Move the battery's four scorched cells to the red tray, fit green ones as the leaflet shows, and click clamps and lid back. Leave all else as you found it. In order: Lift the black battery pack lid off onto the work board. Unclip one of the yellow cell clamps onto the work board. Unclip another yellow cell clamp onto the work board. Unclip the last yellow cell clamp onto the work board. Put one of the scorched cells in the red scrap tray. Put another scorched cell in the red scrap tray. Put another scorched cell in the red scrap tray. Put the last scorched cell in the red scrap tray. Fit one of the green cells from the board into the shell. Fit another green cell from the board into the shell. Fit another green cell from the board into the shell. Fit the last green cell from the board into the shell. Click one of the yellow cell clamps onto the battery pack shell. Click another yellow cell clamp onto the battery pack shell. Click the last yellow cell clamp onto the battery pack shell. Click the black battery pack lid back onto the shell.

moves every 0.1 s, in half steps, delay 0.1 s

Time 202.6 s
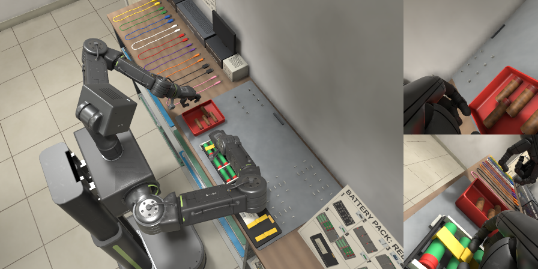C558 R488834440500599511454490588010t518522589i516552591m506537553r491536547l482535543e516757352 L464816484510599504408510462013t514479590i514443592m505464562r491466555l482468550e372751502

Rt498502501i499502501m500499504r500499504l500499501
Rt498501501m500499506r500499503l500498504
Rt497500501i499502500m500499506r500499506l500499503
Rm500500505l501499505
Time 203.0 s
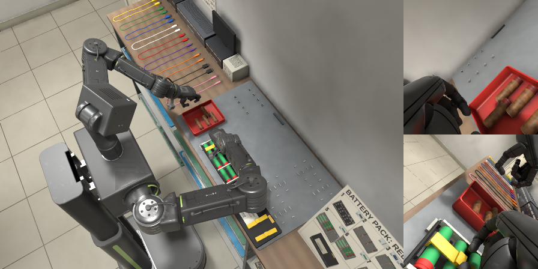C558 R488831440500599511454490588009t516524590i515554592m506536557r491535550l482533545e516756352 L463816484510599504408510462013t514479590i514443592m505464562r491466555l482468550e372751502

Rm499500504r500499504
Rl501500503
R498500496496500500500t499505500i500495500r500500502l500500502
R494500494488500501500
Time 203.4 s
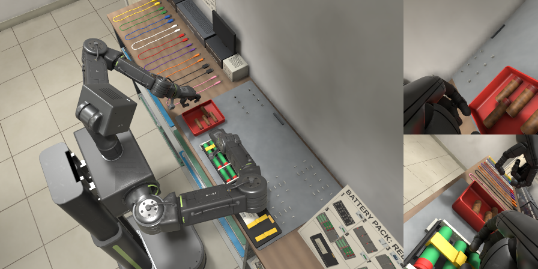C558 R488831440500599511454490588009t515524590i515555591m505536562r491534555l482533549e516756352 L463816484510599504408510462013t514479590i514443592m505464562r491466555l482468550e372751502

R494500494484500501500t500504500
R494500494486500501500t500502500i500495500
R496502496i500495500
R498506496t500501500i501495500
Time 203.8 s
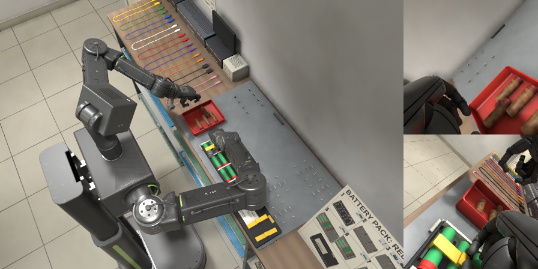C558 R487832439499600504454496589001t514529590i515549592m505536562r491534556l482533550e515755353 L463816484510599504408510462013t514479590i514443592m505464562r491466555l482468550e372751502

R498508496t500502500i501495500
R498510496t500504500i501495500
R500510498
R500510498t500504500
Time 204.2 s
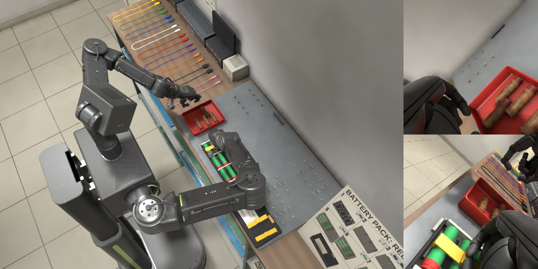C558 R487833439499600503454497589000t514531591i516544592m505536562r491534556l482533550e515756354 L463816484510599504408510462013t514479590i514443592m505464562r491466555l482468550e372751502

Rt500504500
Rt500504500
Rt501500499i500499499
Rt501504497i501494497m500500499r500500499l500500499
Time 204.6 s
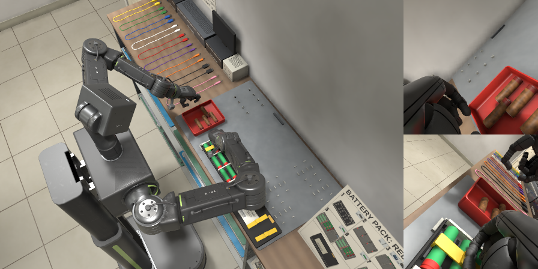C558 R487833439499600503454497589000t514534591i516543591m505536562r491534556l482533550e515756354 L463816484510599504408511462013t514479590i514443592m505464562r491466555l482468550e372751502

Rt502509494i502490494m501500497r500500497l501500498
R500506496t502511494i502489493
Ri501490494m500500497l501501498
Rm500500497r500500498l501500498
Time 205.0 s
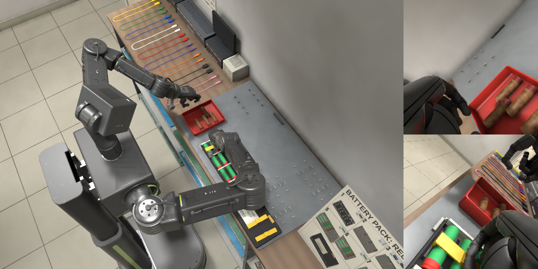C558 R487834439499600503454497589000t514534589i516542590m506536560r491534553l482533548e515756354 L463816484510599504408510462013t514479590i514443592m505464562r491466555l482468550e372751502

R500498498t502509495i502492495m500500498l500500499
R500480496t501501499i500501499m500500501r501500500l500500501
R501460490t500491502i498512501m500500504r500500502l500500502e505474488
R506442475t500486502i498517501r500501503l500500502e510458469
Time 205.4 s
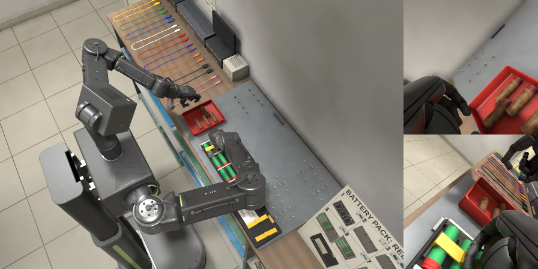C558 R487833439499600503454497589000t514534589i516543590m506536558r492534552l482533547e515756354 L464816484510599504408510462013t514479590i514443592m505464562r491466555l482468550e372751502

R514440447m500501503r500500502e514456445
R525450412m500500502r500500502l500500501e515462407
R537464379t500497499l500500501e514480373
R545480356e507490351 Le504496504
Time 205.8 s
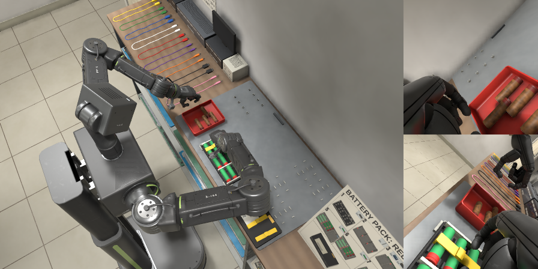C558 R490824431499600503454497589015t514521591i514559591m505537562r492534555l482533549e517749347 L463816484510599504408510462013t514479590i514443592m505464562r491466555l482468550e372751502

R550488346e494500338
R552494342e481508333
R550496342500500502500e467512334
R548498342e454512339
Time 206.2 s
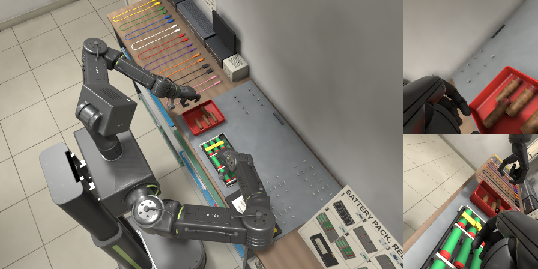C558 R498822408499600504454496589015t514520590i514559591m505536563r492534555l482533550e517748323 L464816484510599504408510462013t514479590i514443592m505464562r491466555l482468550e372750502

R548498342498502502500
R548498340
R550498340
R550498340
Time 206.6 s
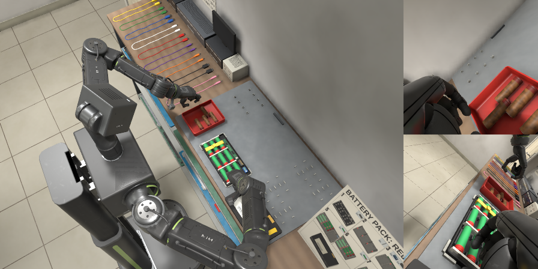C558 R505821384499600504455496589015t514520590i514559591m505536563r492534555l482533550e509750298 L464816483510599504408510462013t514479590i514443592m505464562r491466555l482468550e372750502

R548498344500500500500
R545500354
R538502373
R530508399
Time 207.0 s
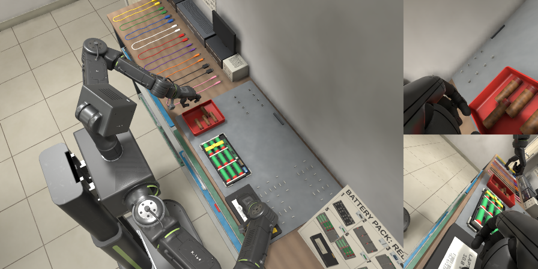C558 R513821360499600505455495589015t514520590i514559591m505536563r492534555l482533550e495752280 L464816483510599504408510462013t514479590i514443592m505464562r491466555l482468550e372750502

R521516430
R511522459
R507524481
R501522492
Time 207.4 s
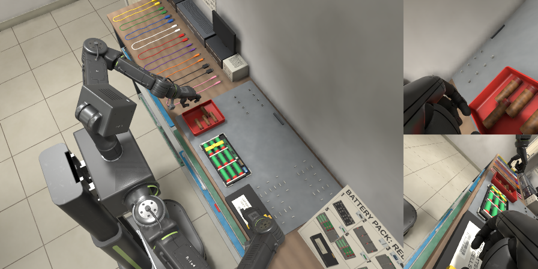C558 R516824350499600504455495589015t514520590i514559591m505536563r492534555l482533550e489752274 L464816483510599504408510462013t514479590i514443592m505464562r491466555l482468550e372750502

R500516498
hold
hold
R498500500500502500500
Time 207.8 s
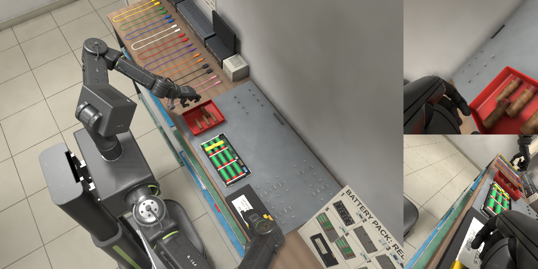C558 R517826349498600504455496589015t514520590i514559591m505536563r492534555l482533550e489753275 L464816483510599504408510462013t514479590i514443592m505464562r491466555l482468550e372750502

hold
hold
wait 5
R502486506500508500500
R511472511500518500500
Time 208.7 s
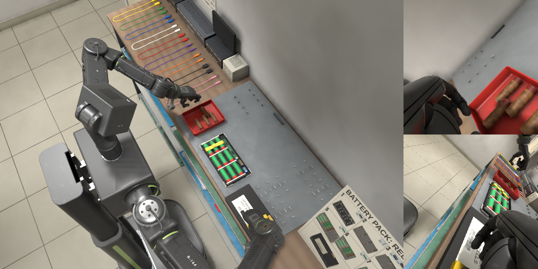C558 R517826349498600504456496590015t514520590i514559591m505536563r492534555l482533550e489753275 L464816483510599504408510462013t514479590i514443592m505464562r491466555l482468550e372750502

R526470522500538500500
R538476529500556500500
R547484537500570500500
R549490540500574500500
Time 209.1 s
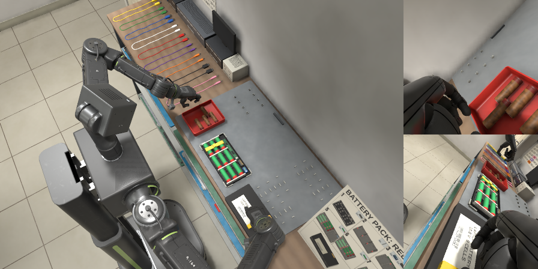C558 R520823352499600504470496595015t514520590i514559591m505536563r492534555l482533550e489752274 L464816483510599504408510462013t514479590i514443592m505464562r491466555l482468550e372750502

R543498537502566498500e513496507
R534506529502552498500e515494511
R521514518502534498500
R509520507
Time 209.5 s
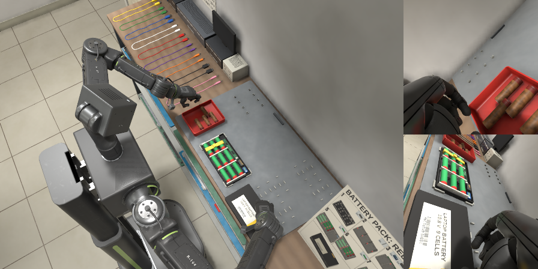C558 R527822358500600503506497600015t514520590i514559591m505536563r492534555l482533550e490752276 L464816483510599504408510462013t514479590i514443592m505464562r491466555l482468550e372750502

R502522502
R500518500
R500512500
hold
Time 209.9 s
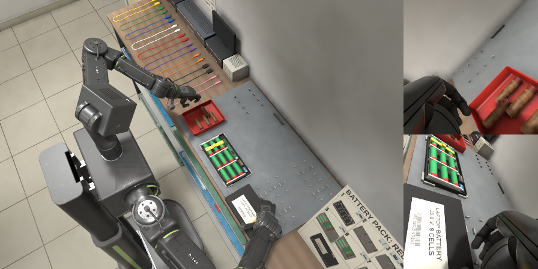C558 R528825359501600504514496599015t514520590i514559591m505536563r492534555l482533550e491752277 L464816483510599504408510462013t514479590i514443592m505464562r491466555l482468550e372750502

hold
hold
hold
R496484496500490500500
R492472495500478500500
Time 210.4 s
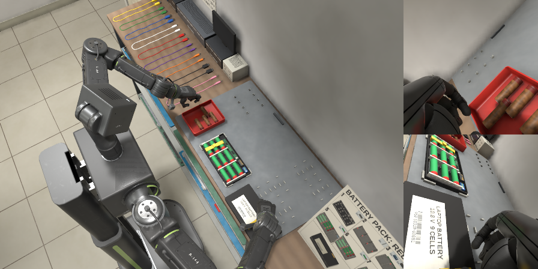C558 R529826359501600504514496599015t514520590i514559591m505536563r492534555l482533550e492752277 L464816483510599504408510462013t514479590i514443592m505464562r491466555l482468550e372750502

R489470489500458500500
R487476485500440500500
R487486481500426500500
R487490481502422500500
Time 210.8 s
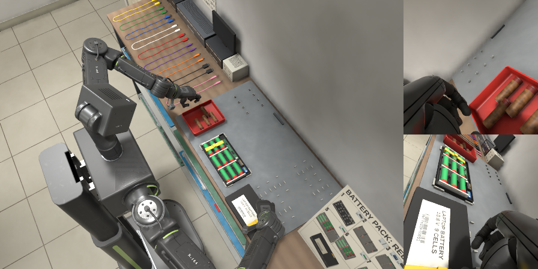C558 R527823357500600503496497600015t514520590i514559591m505536563r492534555l482533550e491752277 L463816483510599504408510462013t514479590i514443592m505464562r491466555l482468550e372750502

R487500485502430502500
R489508489502444502500
R491516493500464500500
R494522494
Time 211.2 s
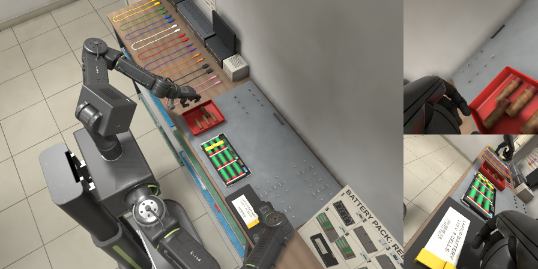C558 R526822355499600504459496591015t514520590i514559591m505536563r492534555l482533550e495752280 L464816483510599504408510462013t514479590i514443592m505464562r491466555l482468550e372750502

R496522496e513496511
R498518498e509496509
Re507498508
hold
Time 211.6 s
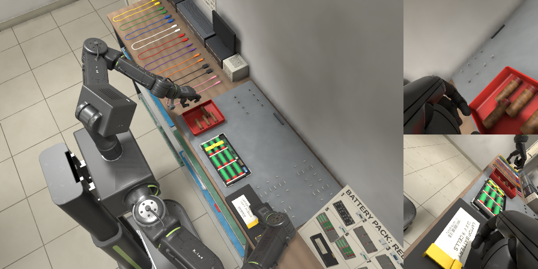C558 R525826354498600504452496588015t514520590i514559591m505536563r492534555l482533550e497752282 L464816483510599504408510462013t514479590i514443592m505464562r491466555l482468550e372750502

hold
hold
hold
R500512500
R500526502
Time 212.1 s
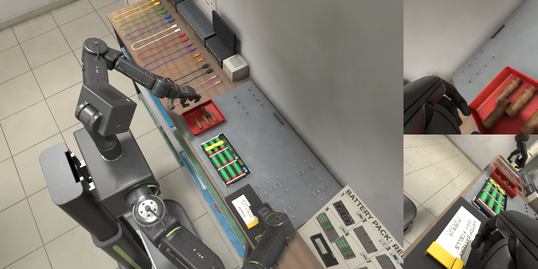C558 R525826354498600504452496588015t514520590i514559591m505536563r492534555l482533550e497752282 L464816483510599504408510462013t514479590i514443592m505464562r491466555l482468550e372750502

R500538502
R500540502
R500530502
R498516500500500500500
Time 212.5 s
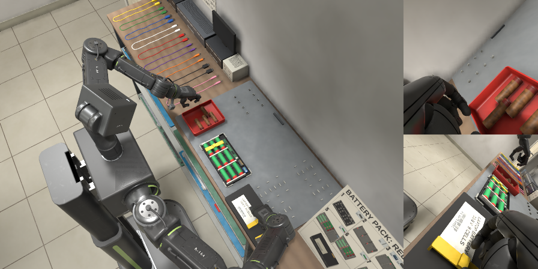C558 R526831355498600504452496588015t514520590i514559591m505536563r492534555l482533550e498754284 L464816483510599504408510462013t514479590i514443592m505464562r491466555l482468550e372750502

hold
hold
hold
Rt500505500i500495500
hold
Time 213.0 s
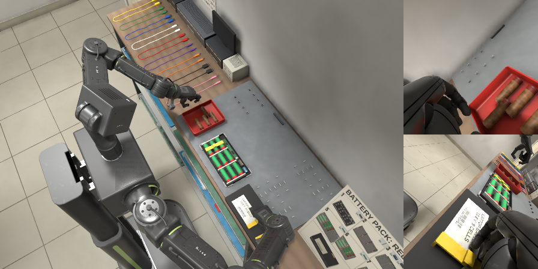C558 R526833355498600504452496588015t514520590i514559591m505536563r492534555l482533550e499755284 L464816483510599504408510462013t514479590i514443592m505464562r491466555l482468550e372750502

hold
Ri500495500
hold
Rt500501500i500495500
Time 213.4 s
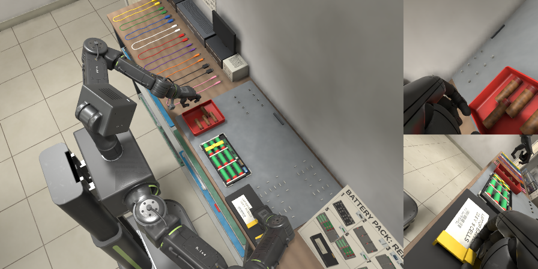C558 R526833355498600504452496588008t514525590i515554591m505536563r492534555l482533550e499755284 L464816483510599504408510462013t514479590i514443592m505464562r491466555l482468550e372750502

Rt500502500i500495500
Rt500501499i500498499
Rt501505497i501494496m500500498r500500498l500500499
Rt501510495i502491494m500500497l500500498
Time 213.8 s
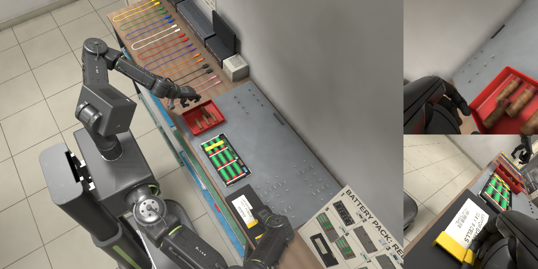C558 R526833355498600504452496588006t514525591i515551592m505536563r492534555l482533550e499755284 L464816483510599504408510462013t514479590i514443592m505464562r491466555l482468550e372750502

Rr500500497l501500498
Rt501511495i502490495m500500497l501500498
Rm500500497r500500498l501501498
Rt502511496r500500498l500500498
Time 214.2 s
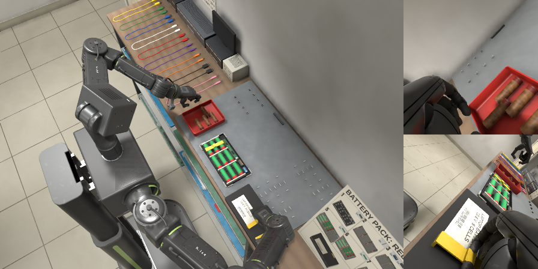C558 R526833355498600504452496588004t514526589i515550590m506536559r492534553l482533548e499755284 L464816483510599504408510462013t514479590i514443592m505464562r491466555l482468550e372750502

Rm500500497r500500498l500500498
R498492500
R498484500i502489495m500500497r500500498l500500498
R500470500
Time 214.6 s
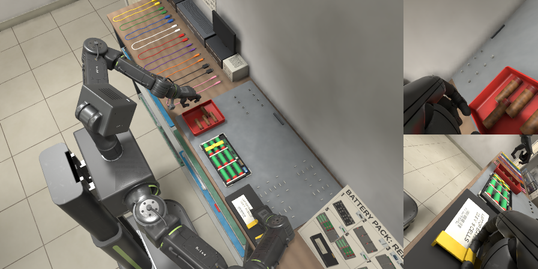C558 R526833355498600504452496588004t515527590i516550591m506536556r492534551l482533545e499755284 L464816483510599504408510462013t514479590i514443592m505464562r491466555l482468550e372750502

R500462500
R498460498m500501499r500501498l500501499
R498468498
R498480498
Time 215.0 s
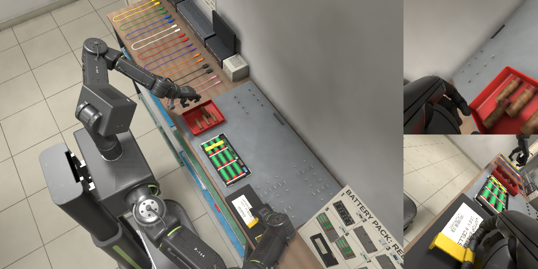C558 R526828355498600504452496588004t514527590i518549592m506537554r492534549l482534544e498753283 L464816483510599504408510462013t514479590i514443592m505464562r491466555l482468550e372750502

hold
hold
Rm500501499r499501499l500501499
R498498500
hold
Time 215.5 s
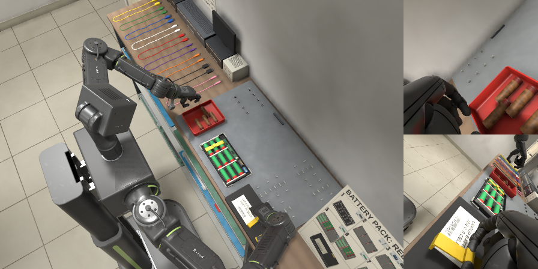C558 R526826355498600504452496588004t514527590i518549592m506538553r492535547l482535543e497753282 L464816483510599504408510462013t514479590i514443592m505464562r491466555l482468550e372750502

R491498513
R483498537502502500500
R467498571502504502500e529496532
R454498602502506502500
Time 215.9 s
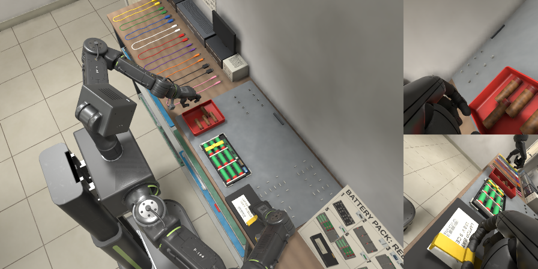C558 R524826358498600504453496588004t514527590i518549592m506538553r491536547l482535542e498753283 L464816483510599504408510462013t514479590i514443592m505464562r491466555l482468550e372750502

R443498627502508502500
R437498643504508502500
R431498652504510502500t503510495i500489493e560498598
R428498656504510504500e561492614
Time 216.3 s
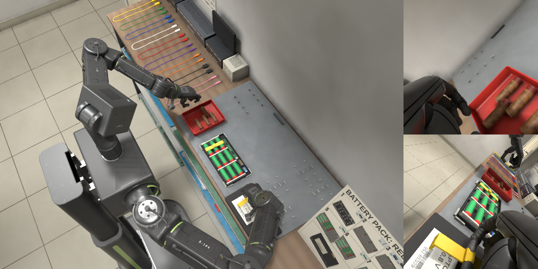C558 R517826377497600505456495590004t514527590i518549592m506538553r491536547l482535542e504752291 L464816483510599504408510462013t514479590i514443592m505464562r491466555l482468550e372750502

R426496658506510504500e558484626
R426494660506510502500e551480643
R428496656506508502500e542478653
R431496648506508502500e530474656
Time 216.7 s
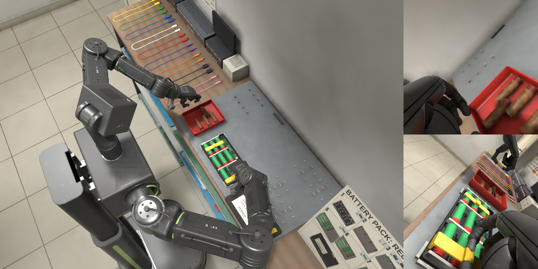C558 R506826402496600506461493592004t516527589i519549591m506538553r491536547l482535542e514750310 L464816483510599504408510462013t514479590i514443592m505464562r491466555l482468550e372750502

R441502625e517476641
R453510598504506502500e509484612
R469520565t503511496 Le502500500
R483522535
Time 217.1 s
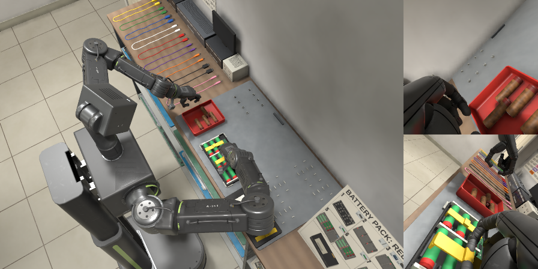C558 R498826421495600508464491593004t516527589i519549591m506538553r491536547l482535542e518747332 L463816484510599504408510462013t514479590i514443592m505464562r491466555l482468550e372751502

R491526515
R496520502
R498514500
hold
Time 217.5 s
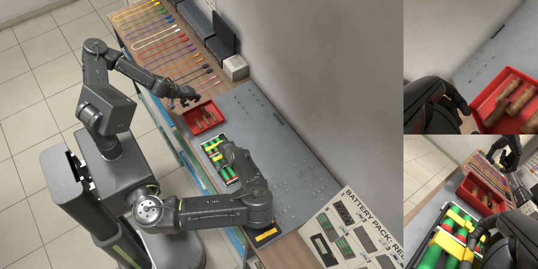C558 R496830424495600508465490593005t517526590i519549591m506538553r491536547l482535542e518748338 L464816484510599504408510462013t514479590i514443592m505464562r491466555l482468550e372751502

hold
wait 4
R500500496
hold
hold
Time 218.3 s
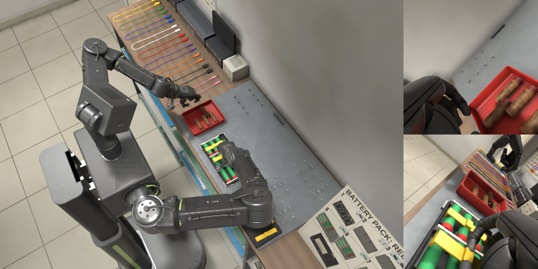C558 R496831424495599509465490593005t517526590i519549591m506538553r491536547l482535542e518749338 L463816484510599504408510462013t514479590i514443592m505464562r491466555l482468550e372751502

R498498496
hold
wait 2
R498506498504496496500t503511495
R498514500505494492500e499498514
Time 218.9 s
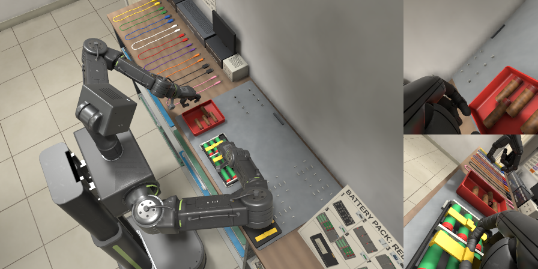C558 R496831424495599509465490593005t517526590i519549591m506538553r491536547l482535542e518749338 L463816484510599504408510462013t514479590i514443592m505464562r491466555l482468550e372751502

R498520500505494492500
R498518500
R498518498
R498514498
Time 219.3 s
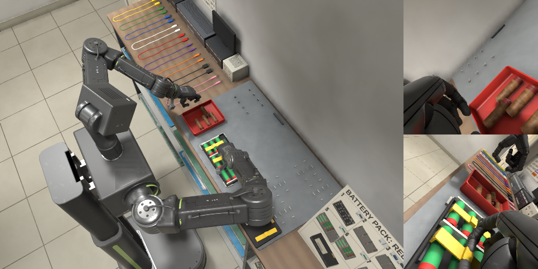C558 R496834425499599511462489592005t518526590i519549591m506538553r491536547l482535542e518749340 L463816484510599504408510462013t514479590i514443592m505464562r491466555l482468550e372750502

R498512498
R498510498
hold
hold
